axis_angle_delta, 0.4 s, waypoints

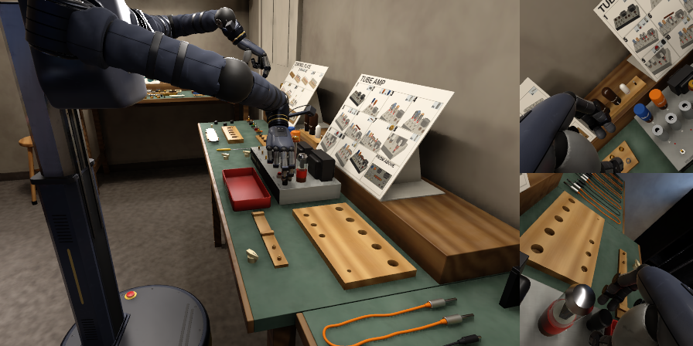R 526 -53 88, 0 -10 -99, 0 -99 10, 33, tips 15 23 124, 24 71 125, 6 71 125, -10 40 66, -21 39 59. L 460 331 316, 0 -1 -100, -100 0 0, 31, tips 15 -24 124, 24 -69 125, 6 -70 125, -10 -40 66, -21 -39 59. Base. Camera 402 -915 450, 5 92 -38, 100 -6 0

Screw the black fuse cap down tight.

right position: -0.1 -0.1 0.0; rotation: 0.00 0.00 1.00 47.4; gripper: 3.4; thumb: 0.0 -0.1 0.0; index: 0.0 -0.1 0.0; middle: 0.0 0.0 0.0; ring: 0.0 0.0 0.0; little: 0.0 0.0 -0.1
left position: 0.0 -0.1 0.0; rotation: 0.90 -0.43 0.07 0.1; gripper: 3.1; thumb: 0.0 0.0 0.0; index: 0.0 0.0 0.0; middle: 0.0 -0.1 0.0; ring: 0.0 0.0 0.0; little: 0.0 0.0 0.0
base: 0.0 0.0 0.0
